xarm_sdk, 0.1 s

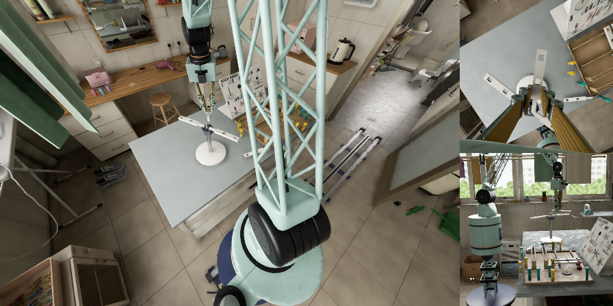R 660 -183 1139, 0 -2 -100, -59 -81 2, 25. Base. Camera 38 164 1643, 48 -38 -79, -62 -78 0
arm.set_servo_cartesian([660.1, -183.3, 1138.9, 178.9, -0.7, -35.9])
arm.set_gripper_position(119)
base.move(0.0, 0.0, 0.0)

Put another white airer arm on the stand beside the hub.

arm.set_servo_cartesian([661.7, -173.5, 1124.9, 179.8, 0.1, -36.8])
arm.set_gripper_position(0)
